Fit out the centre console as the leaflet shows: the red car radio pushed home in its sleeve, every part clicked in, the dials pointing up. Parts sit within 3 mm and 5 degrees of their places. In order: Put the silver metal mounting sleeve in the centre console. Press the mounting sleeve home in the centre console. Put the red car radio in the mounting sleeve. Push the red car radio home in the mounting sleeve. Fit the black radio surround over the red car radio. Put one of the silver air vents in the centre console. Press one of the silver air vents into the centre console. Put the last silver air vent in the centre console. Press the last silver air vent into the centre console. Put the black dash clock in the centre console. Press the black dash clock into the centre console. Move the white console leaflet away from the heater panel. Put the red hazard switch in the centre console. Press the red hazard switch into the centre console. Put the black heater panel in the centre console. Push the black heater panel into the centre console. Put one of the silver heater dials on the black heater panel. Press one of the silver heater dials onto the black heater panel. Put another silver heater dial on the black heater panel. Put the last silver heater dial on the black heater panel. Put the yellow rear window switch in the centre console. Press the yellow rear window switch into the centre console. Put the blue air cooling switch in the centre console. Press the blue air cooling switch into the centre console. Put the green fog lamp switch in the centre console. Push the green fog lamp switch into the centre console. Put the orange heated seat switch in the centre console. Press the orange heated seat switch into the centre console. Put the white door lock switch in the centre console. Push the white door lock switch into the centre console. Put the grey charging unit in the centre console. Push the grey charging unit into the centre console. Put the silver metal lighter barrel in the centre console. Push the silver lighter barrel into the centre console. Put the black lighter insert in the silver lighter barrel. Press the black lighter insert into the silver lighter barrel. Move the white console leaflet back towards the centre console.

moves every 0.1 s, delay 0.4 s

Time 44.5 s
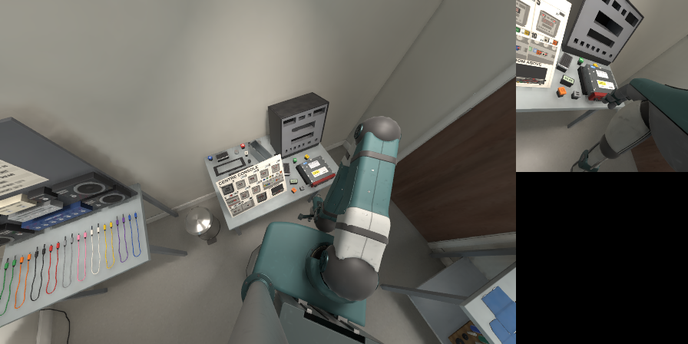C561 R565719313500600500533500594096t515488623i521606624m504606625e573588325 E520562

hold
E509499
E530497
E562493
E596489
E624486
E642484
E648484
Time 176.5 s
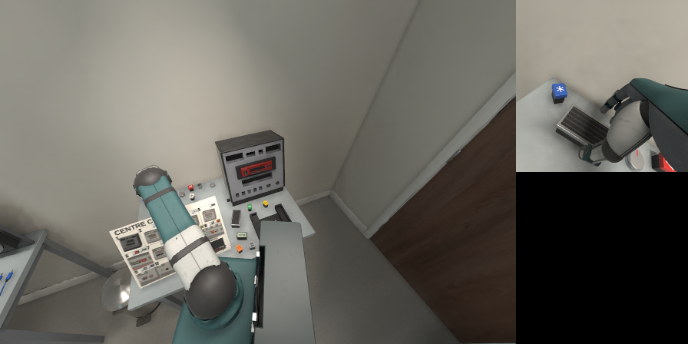C543 R348707408483598488460505592041t515508624i515585625m506543574e415598338 E414545

Rt500498500i500503500m500500504
Rt500492501i502510501m499501520
Rt500485500i504516500m498522542
Rt500483499i505516499m498555545
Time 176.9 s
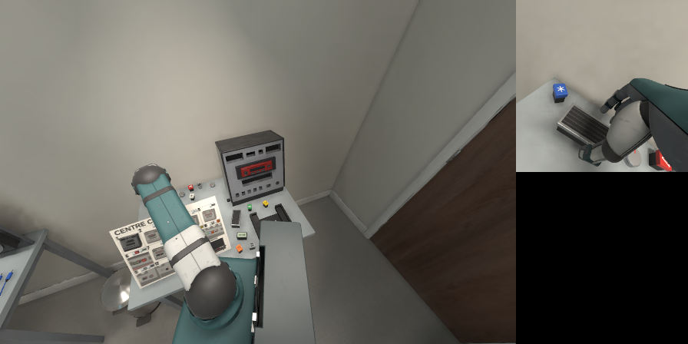C543 R348706407483598487460505591041t515508624i515585625m506543574e415597337 E414545

Rt500487498i504510498m499554529
Rm500537508
Rm500519499
hold
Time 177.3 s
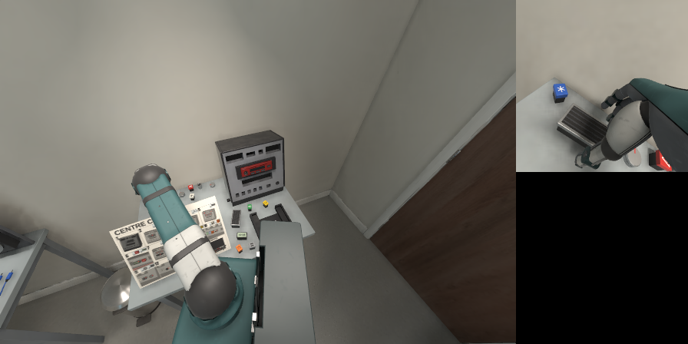C543 R348706407483598487460505591064t515497625i518599626m505553608e415597337 E414545

Rm500505500
hold
R499498499500499500500t500511501i500496500m500493500
R496487490501494497500t500517501i500489500m500488500
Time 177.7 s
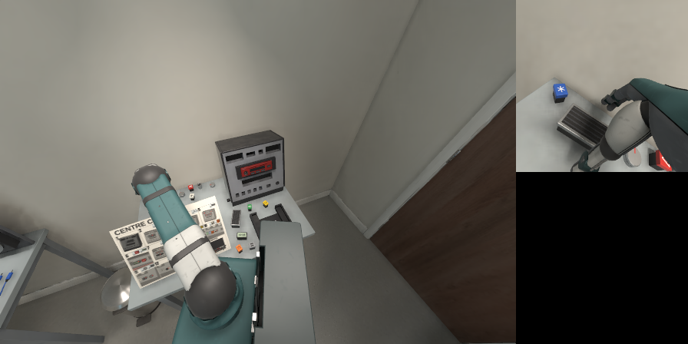C543 R348706407483598487460505591096t515488623i521603625m504603625e415597337 E414545

R493476482501490494500t500515501m500488500
R493476482498492494500t500507500i500493498m500488500
R494485488496497496500t500505500i500499499m500495500
R495497497496502499500i500495500m500495500
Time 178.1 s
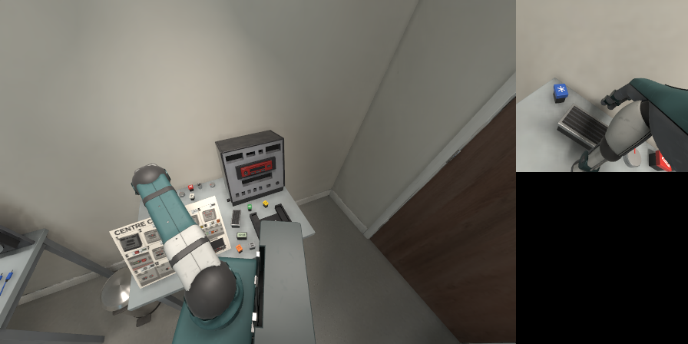C543 R348705407484598487459505591092t515494624i521599626m504602625e415596337 E414545

R496506504497505501500t500504500i500497500m500499500
R497511509499506504500t501511500i500492500m500496500
R497512512502506506500t500504500i500498500m500499500
R501513512504504505500t500498500m500498500
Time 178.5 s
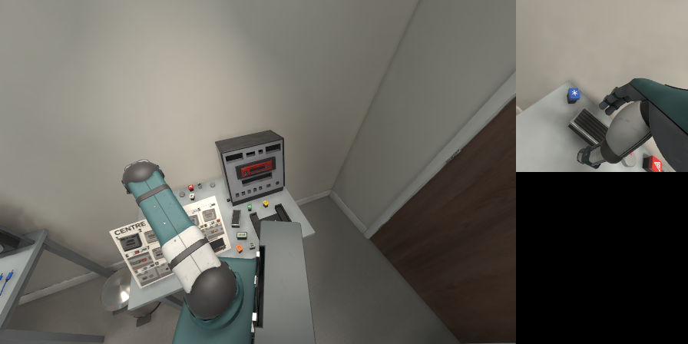C543 R346697401492598484452510587070t515505624i521591625m504590625e415589334 E414545

R504512512505501504500
R505509510505499502500
R504506508504499501500
R503505506503500501500
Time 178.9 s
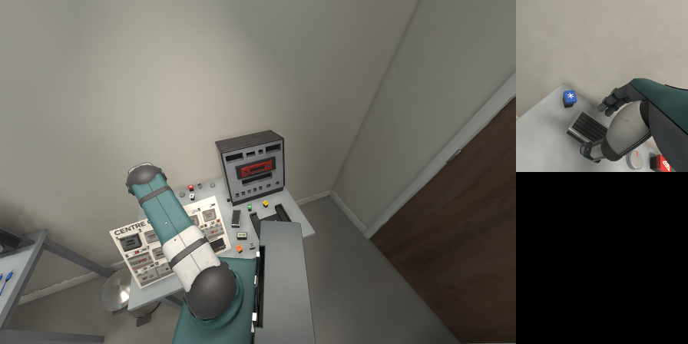C543 R344701404485598485458508590058t515513624i521585625m504587625e414594335 E414545

R502503504
R501501502
hold
hold
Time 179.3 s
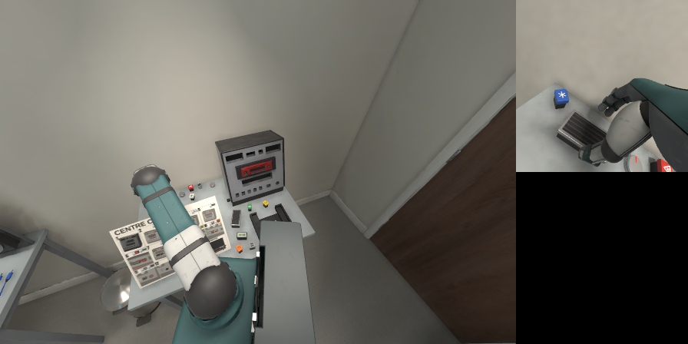C543 R346705409482598490457501591063t515508624i521585625m504586625e415598337 E414545

R500506500
R499511500
R499514500
R499514500
R499513500501500501500
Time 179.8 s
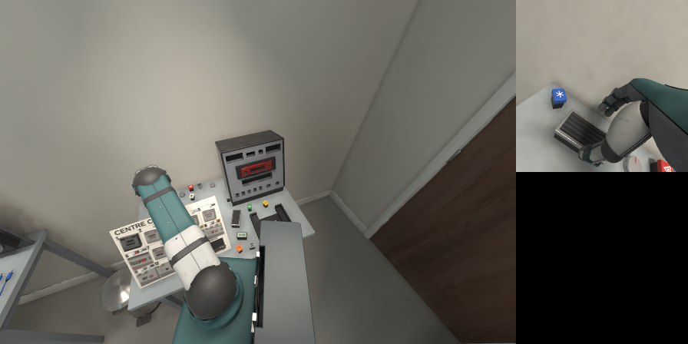C543 R346706409482598491458500591063t515508624i521586625m504586625e415598337 E414545

R499513500
R498509500
R499506500
R499503499
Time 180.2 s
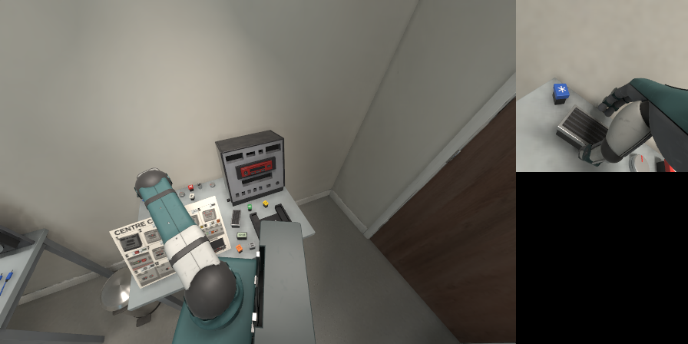C543 R346711410482598491458500591063t515508624i521586625m504586625e414603338 E414545

R500503499
hold
hold
R500501500
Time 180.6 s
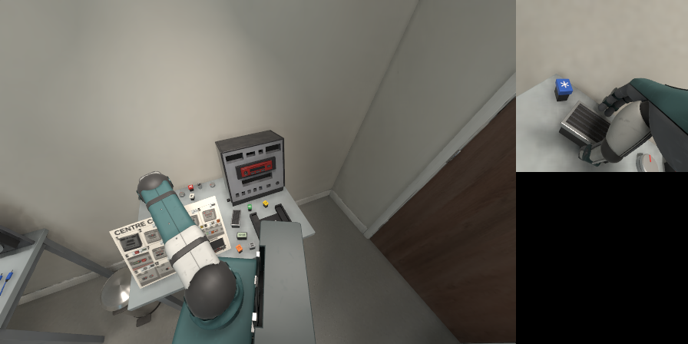C543 R345715409481598492458499591063t515508624i521586625m504586625e414607338 E414545

hold
hold
hold
Rt500512500i500488500m500488500
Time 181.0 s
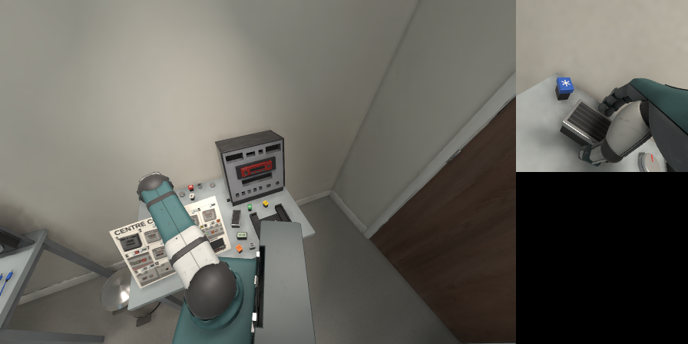C543 R345716409481598492458499591063t515508624i521586625m504586625e414607338 E414545

hold
Rt500507500i500493500m500492500
Rt501507499i500497499m500500499
Rt501519496i500490498m500497498
Rt502530492i500482496m500493497
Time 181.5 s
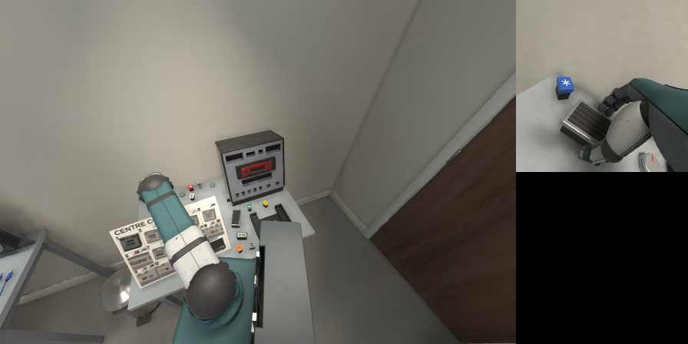C543 R345716409481598492458499591059t515510624i521583625m504584625e413607338 E414545

R500497500t502528493i500481496m500491498
R500492499t503529492i499478495m500488497
R500485499
R500479500t503530492m500488498
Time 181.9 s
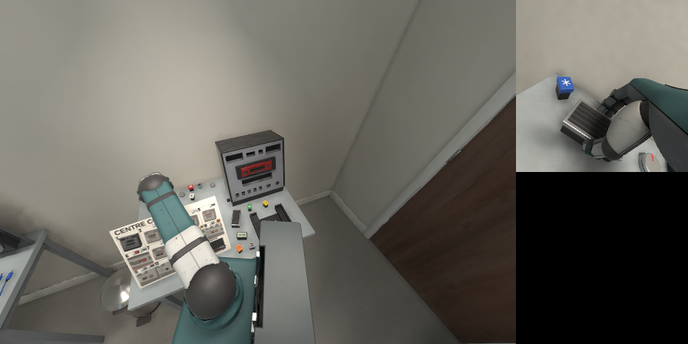C543 R345716409481598492458499591045t515518624i521578625m504578625e414607338 E414545

R500475500
R501473500
R501479499t502529493i500480496m501490498
R500489499t502527493i500481496m501491498
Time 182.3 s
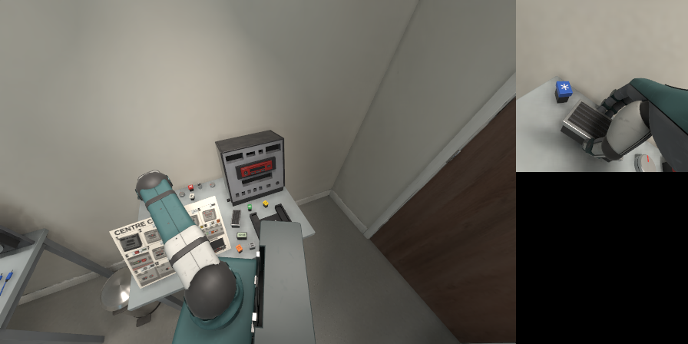C543 R345712409481598492458499591044t515518624i520577625m504577625e414605338 E414545

Rt502526494i500482497
Rt501525494i500483497
Rt501524495m500492498
R504488498t501523495i500484497
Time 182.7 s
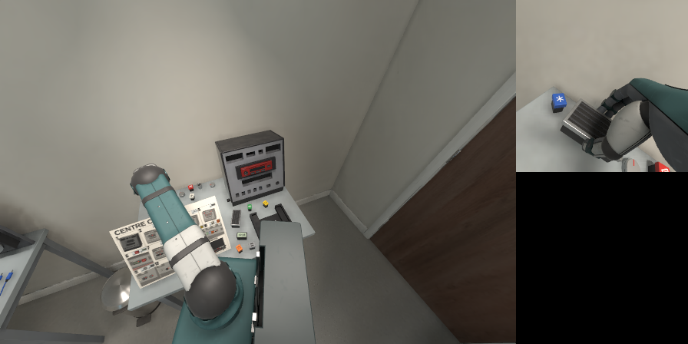C543 R345702409481598492458499591044t515518624i520577625m504577625e415596337 E414545

R511468493502501502500
R517451491505500503500t502523495i499485497
R519445491508499504500
R519446495510499504500t502524495i499484497
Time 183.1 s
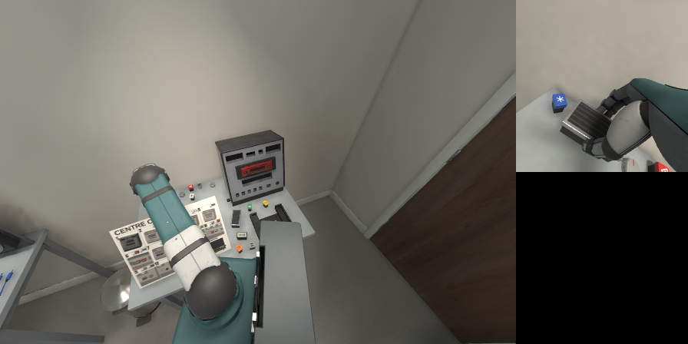C543 R345702409481598492458499591044t515517624i521576625m504577625e415596337 E414545

R518447499512498504500t503525494i500483496m500491498
R518446503515497504500
R518446505516497503500
R517447506515497501500
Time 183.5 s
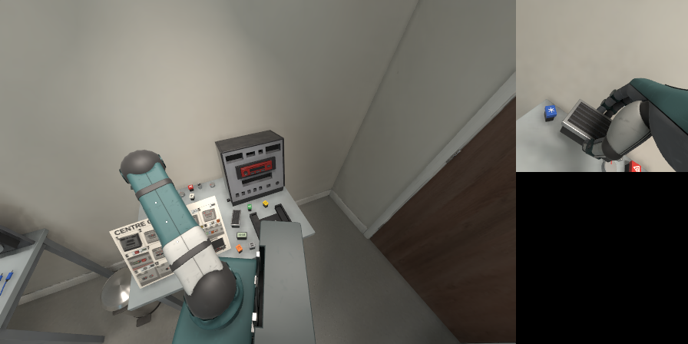C543 R352682406476597500458489590044t515517624i521576625m504577625e420578332 E414545

R517447506513498500500
R517446507512499500500
R516446508511500501500
R514446509510501503500
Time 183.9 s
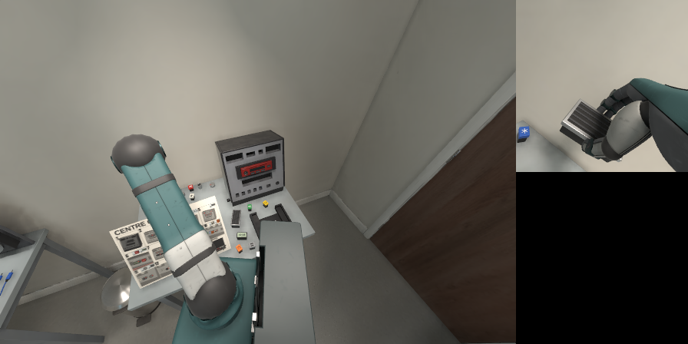C543 R359659408470593520455468584044t515517624i521576625m504577625e429562325 E414545

R511446510510502506500
R508446512511502508500
R506447514513502510500
R504460512511502509500
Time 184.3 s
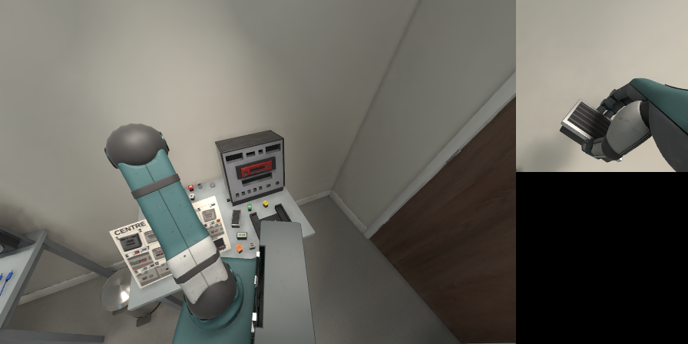C543 R366636412469588536455453576044t515517624i521576625m504577625e438551317 E414545

R502481506506501505500
hold
hold
hold
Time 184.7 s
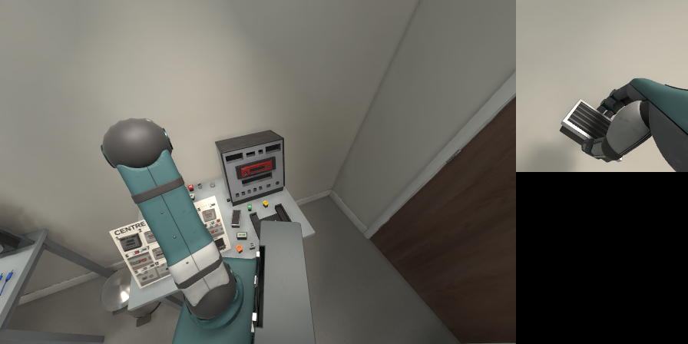C543 R369613417460576551464436568044t515517624i521576625m504577625e444545311 E414545

B499500500
B494500502
B487500504
R502499500 B479500507
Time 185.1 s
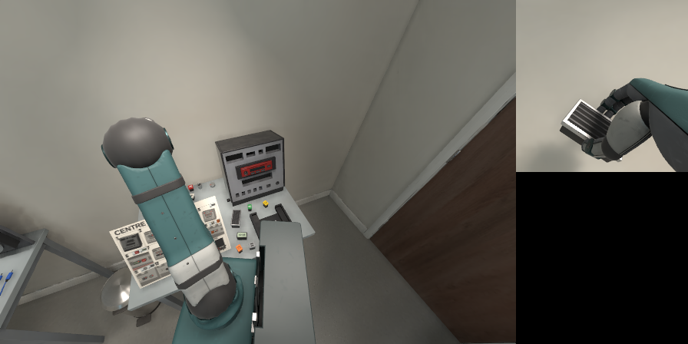C543 R369610418459574554466433566044t515517624i521576625m504577625e445545310 E414545

B472500510
B465500512
B459499514
B454499516
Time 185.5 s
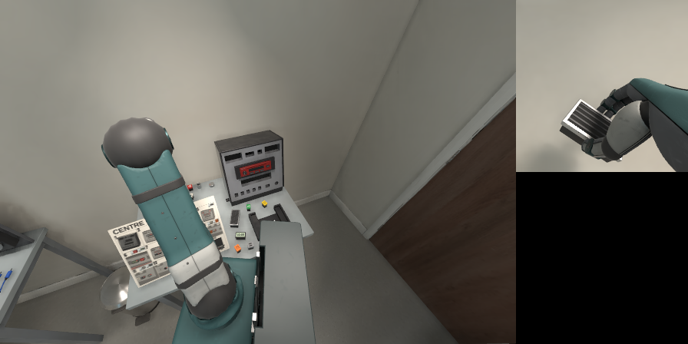C543 R370611418459574553466433566044t515517624i521576625m504577625e444545310 E414545

B448499517
B443499518
R501499500 B439499520
R500499499 B434499521
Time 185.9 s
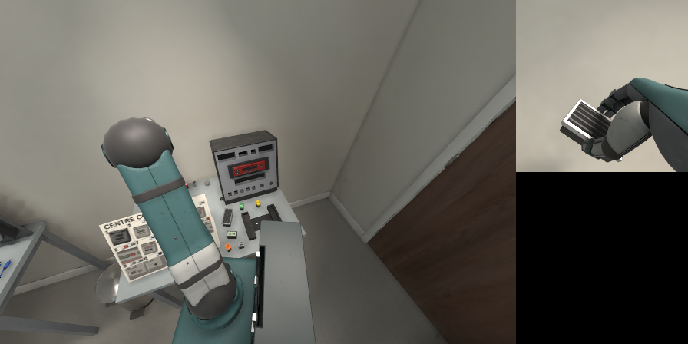C543 R369611418459574553466433566044t515517624i521576625m504577625e443545311 E414545

B431499522
B428498524
B428498524
B427498523
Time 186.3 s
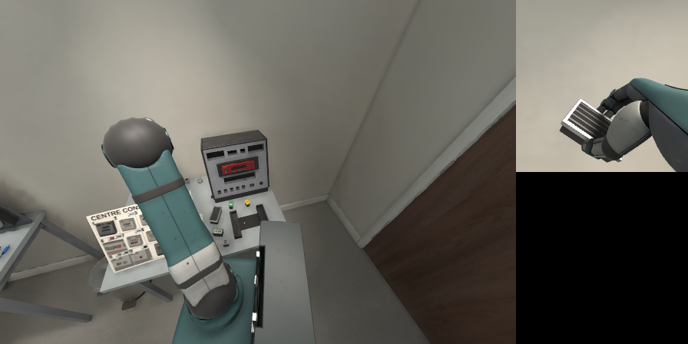C543 R369610418459574554466433566044t515517624i521576625m504577625e442545311 E414545

B425498523
Rt502526494 B425498524
B427498523
B429498523
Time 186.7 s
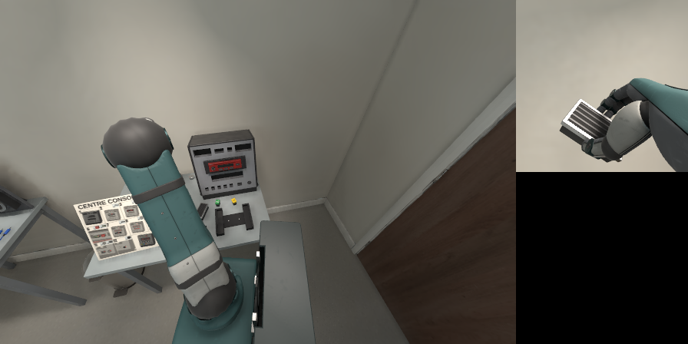C543 R369610418459574553466433566044t515517624i521576625m504577625e441545311 E414545

B431499522
B434499520
B438499520
B442499520
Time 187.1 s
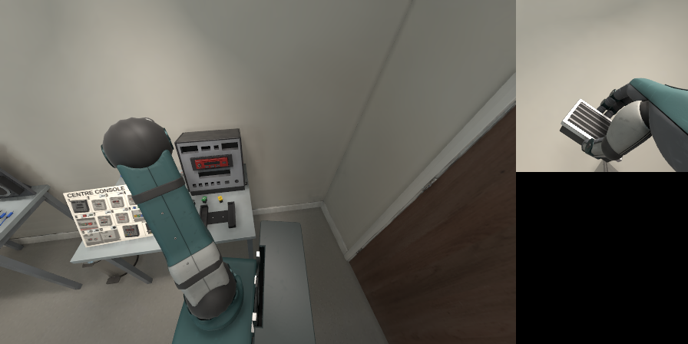C543 R369610418458574553466433566044t515517624i521576625m504577625e441545311 E414545

B447499517
R500500501 B453499516
B459499513
B464499511
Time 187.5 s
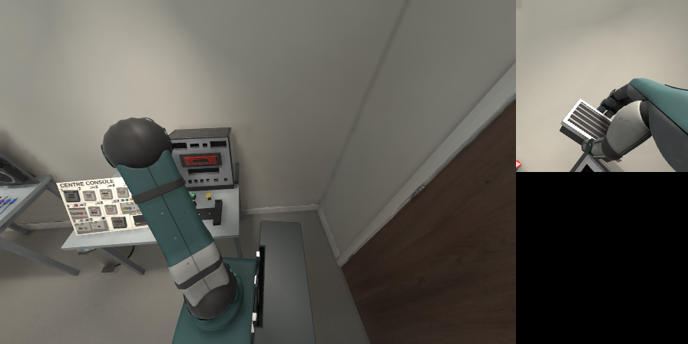C543 R369610418458574553466433566044t515517624i521576625m504577625e442545311 E414545

B471499508
R500500500 B478500506
B485500504
B492500503
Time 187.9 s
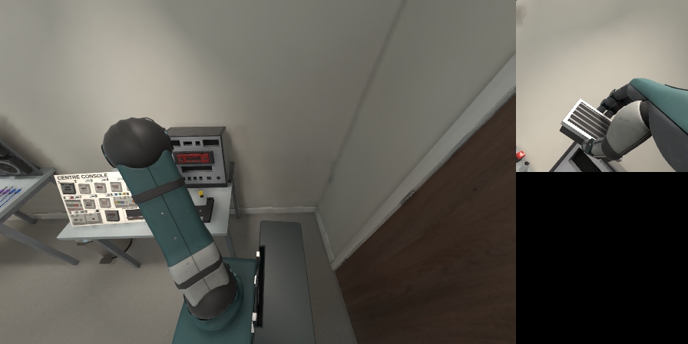C543 R369610418459574553466433566044t515517624i521576625m504577625e443545311 E414545

hold
hold
hold
hold
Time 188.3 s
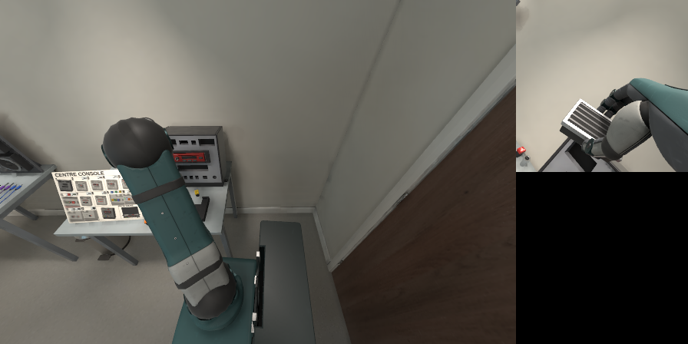C543 R369610418459574553466433566044t515517624i521576625m504577625e444545310 E414545

R503501502 B500500500
R516509512503504503500
R531518523506507506500
R539526527508508507500
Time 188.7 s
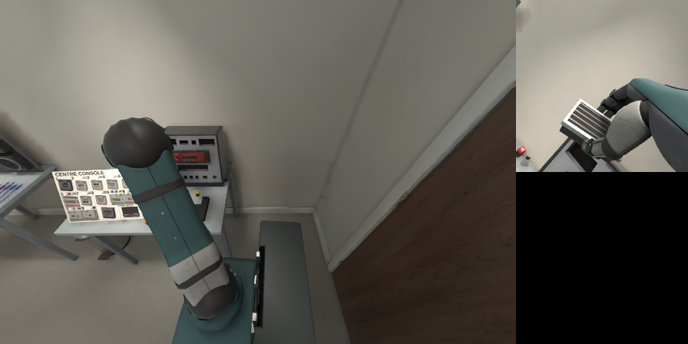C543 R369610418459574553466433566044t515517624i521576625m504577625e445545310 E414545

R540530525510508507500
R540532521513508506500
R541533519515507504500
R543532517517508503500
